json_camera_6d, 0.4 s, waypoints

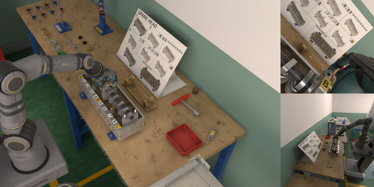R -143 -42 1342, -2 70 71, 84 -38 39, 44, tips 13 1 105, 13 78 106, 5 38 53. Base. Camera 1101, 2 -70 -72
{"arm": {"position": [-0.143, -0.042, 1.342], "rotation": [-0.545, -0.608, 0.578, 0.838, -0.377, 0.394], "gripper": 0.044, "thumb": [0.013, 0.001, 0.105], "index": [0.013, 0.078, 0.106], "middle": [0.005, 0.038, 0.053]}, "base": [0.000, 0.000, 0.000]}

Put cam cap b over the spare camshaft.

{"arm": {"position": [-0.143, -0.034, 1.350], "rotation": [-0.539, -0.612, 0.579, 0.842, -0.374, 0.389], "gripper": 0.030, "thumb": [0.014, 0.022, 0.104], "index": [0.014, 0.059, 0.106], "middle": [0.005, 0.037, 0.054]}, "base": [0.000, 0.000, 0.000]}
